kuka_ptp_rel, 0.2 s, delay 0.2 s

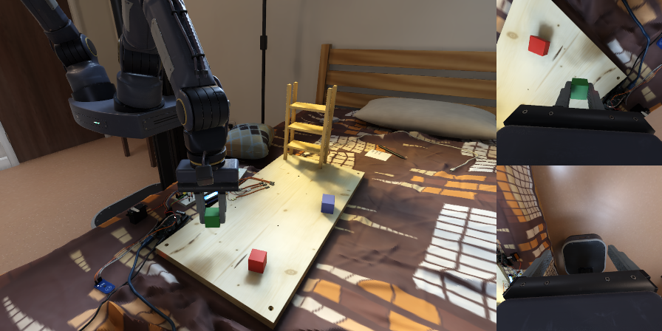R joints -44 41 -14 88 -8 64 37, 445 23 304, 0 0 -100, 0 -100 0, 110. L joints 54 41 -16 80 4 42 -32, 270 651 93, 0 0 -100, 58 -82 0, 29. Torso joints 405. Camera 578 958 425, -73 -51 -45, -57 82 -1

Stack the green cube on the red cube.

L: PTP_REL {A1 2.65, A2 3.34, A3 1.44, A4 -8.84, A5 -0.63, A6 5.30, A7 -5.34}
L: GRIP(24.2)
